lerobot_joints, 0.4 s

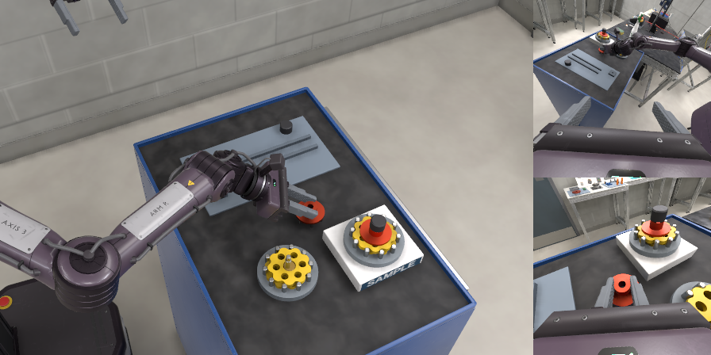R joints 74 46 -85 84 -33 -51 -62, 725 -278 43, 79 -26 -56, -31 -95 0, 27. L joints 23 85 5 129 -56 37 -81, 411 162 269, 24 -81 -54, -87 -43 26, 110. Torso joints 774. Base. Camera 375 -960 1055, 22 60 -77, 94 -34 1
{"right_j1.pos": 73.5, "right_j2.pos": 46.0, "right_j3.pos": -84.9, "right_j4.pos": 84.4, "right_j5.pos": -33.3, "right_j6.pos": -50.6, "right_j7.pos": -62.4, "right_grip.pos": 24, "left_j1.pos": 23.0, "left_j2.pos": 84.7, "left_j3.pos": 4.8, "left_j4.pos": 129.3, "left_j5.pos": -56.2, "left_j6.pos": 37.3, "left_j7.pos": -80.8, "left_grip.pos": 100, "t1.pos": 774.0, "forward.pos": 0.0, "left.pos": 0.0, "turn_left.pos": 0.0}

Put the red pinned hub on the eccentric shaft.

{"right_j1.pos": 75.0, "right_j2.pos": 46.4, "right_j3.pos": -81.2, "right_j4.pos": 85.7, "right_j5.pos": -39.6, "right_j6.pos": -51.1, "right_j7.pos": -60.6, "right_grip.pos": 15, "left_j1.pos": 23.0, "left_j2.pos": 84.7, "left_j3.pos": 4.7, "left_j4.pos": 129.3, "left_j5.pos": -56.1, "left_j6.pos": 37.3, "left_j7.pos": -80.8, "left_grip.pos": 100, "t1.pos": 774.0, "forward.pos": 0.0, "left.pos": 0.0, "turn_left.pos": 0.0}
